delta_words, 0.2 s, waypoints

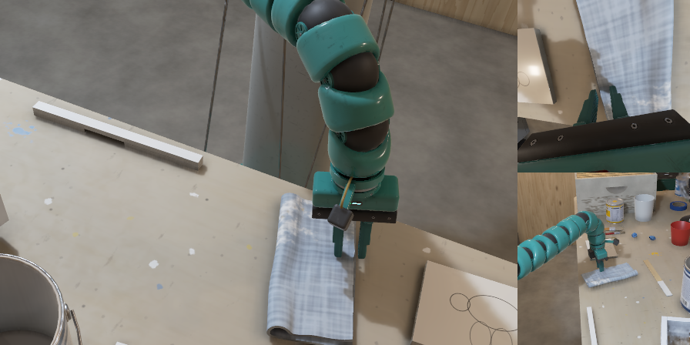R 190 717 555, 11 99 -12, -99 12 12, 22. Camera 745, 6 72 69, 100 -8 0

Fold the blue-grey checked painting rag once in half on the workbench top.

R up 1 tipaway 0
